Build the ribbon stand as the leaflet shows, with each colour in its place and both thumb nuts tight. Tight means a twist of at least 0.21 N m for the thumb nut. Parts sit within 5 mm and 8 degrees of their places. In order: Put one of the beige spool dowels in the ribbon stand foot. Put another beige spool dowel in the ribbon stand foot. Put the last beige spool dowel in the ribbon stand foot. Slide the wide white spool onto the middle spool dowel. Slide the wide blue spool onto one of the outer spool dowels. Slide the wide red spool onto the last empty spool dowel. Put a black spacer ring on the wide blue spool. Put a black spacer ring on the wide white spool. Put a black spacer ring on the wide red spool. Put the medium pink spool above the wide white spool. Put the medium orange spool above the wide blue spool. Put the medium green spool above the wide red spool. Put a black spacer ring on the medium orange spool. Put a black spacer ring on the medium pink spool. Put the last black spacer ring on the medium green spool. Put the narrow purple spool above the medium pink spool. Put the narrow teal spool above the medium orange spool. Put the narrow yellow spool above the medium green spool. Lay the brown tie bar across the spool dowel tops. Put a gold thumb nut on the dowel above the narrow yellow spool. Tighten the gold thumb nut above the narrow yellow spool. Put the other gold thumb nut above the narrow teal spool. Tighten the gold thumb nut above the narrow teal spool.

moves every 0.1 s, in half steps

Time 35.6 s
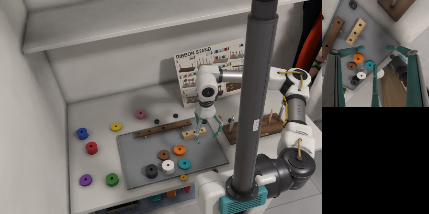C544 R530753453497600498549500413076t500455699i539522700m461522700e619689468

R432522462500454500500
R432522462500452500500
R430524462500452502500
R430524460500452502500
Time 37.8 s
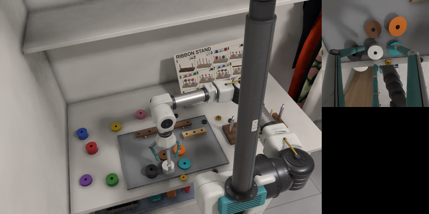C544 R493769431499600496595499470076t500455699i539522700m461522700e571698471

R497546494
R500546496
R498534498
R500522498
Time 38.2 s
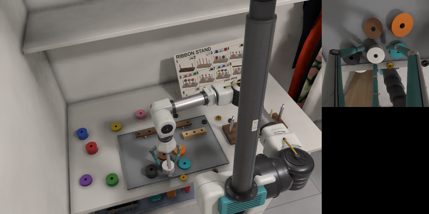C544 R492776431499600496595499470076t500455699i539522700m461522700e571701471

hold
R500504498
hold
hold
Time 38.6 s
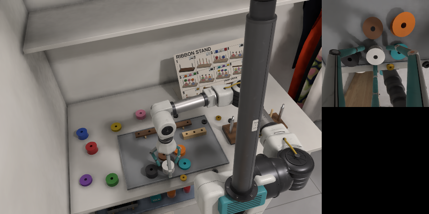C544 R493778431499600496595499470076t500455699i539522700m461522700e571702471

R498498498
hold
Rt500506500i495497500m505497500
R498500498t500511500i490494500m510494500
R500502498t500512500i489494500m511494500
Rt500504500i494497499m505497499
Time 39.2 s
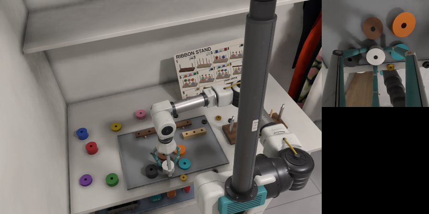C544 R493778431499600496595499470056t500466699i530517700m470517700e571702471

Rt500511497i486492496m514492496
Rt500518495i477487492m523487493
R498496498t500522494i472484491m528484491
R498488498i472484491
